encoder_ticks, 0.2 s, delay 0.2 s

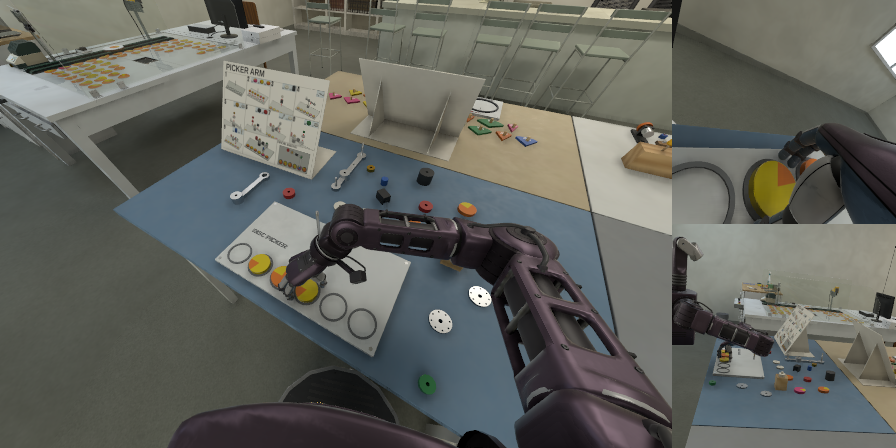R joints 71 17 -89 110 89 -59 -30, 314 118 28, 0 0 -100, -47 88 0, 61, tips 12 2 104, 20 76 105, 5 76 105, -8 34 50, -18 33 45. Torso joints 636. Base. Camera 126 13 512, 62 12 -78, 19 -98 0
2853,2238,1032,3299,3058,1381,1705,61,12,2,104,20,76,105,5,76,105,-8,34,50,-18,33,45,636,0,0,2048

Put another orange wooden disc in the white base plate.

2893,2260,1073,3320,3107,1350,1718,66,12,0,104,20,79,105,5,79,105,-8,34,53,-18,33,47,636,0,0,2048
